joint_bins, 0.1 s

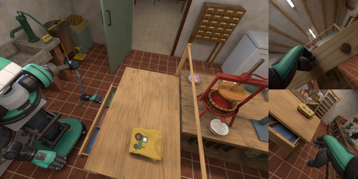R joints 67 64 -47 130 52 -74 45, 522 -178 904, 14 3 -99, 96 22 14, 60, tips 15 10 124, 22 84 126, 4 84 126, -13 85 122, -27 87 110. L joints 38 75 -88 105 96 81 -31, 474 352 723, 93 3 -38, -38 -1 -93, 0, tips 15 -44 123, 22 -51 125, 5 -49 125, -13 -51 121, -28 -53 110. Torso joints 155. Base. Camera 951 -181 1732, -19 62 -76, 94 35 5

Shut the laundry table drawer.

128 128 128 128 128 128 128 158 128 128 128 128 128 128 128 128 128 128 128 128 128 128 128 131 125 131 122 129 122 130 0 128 128 128 128 128 128 128 128 128 128 128 128 128 128 128 128 128 128 128
